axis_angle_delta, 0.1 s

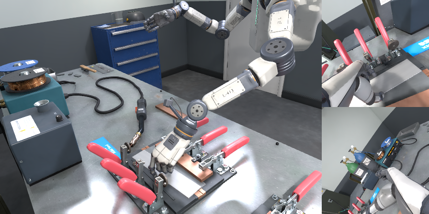R 527 -99 399, 3 99 -11, 98 -5 -20, 96, tips 15 -12 123, 21 106 124, 4 106 125, -13 107 122, -28 104 102. L 444 525 36, 15 -14 -98, -66 -75 1, 31, tips 16 -13 124, 15 -76 125, 7 -43 63, -10 -42 57, -22 -41 52. Camera 326 1082 547, 16 -87 -46, -99 -14 -8

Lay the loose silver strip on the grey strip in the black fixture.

right position: 0.0 0.0 0.0
left position: -0.1 -0.1 0.3; rotation: -0.56 -0.82 0.11 9.0; gripper: 3.9; thumb: -0.1 0.6 0.0; index: 0.0 -0.5 0.0; middle: -0.1 0.0 0.9; ring: 0.0 0.1 0.5; little: 0.1 0.2 0.5
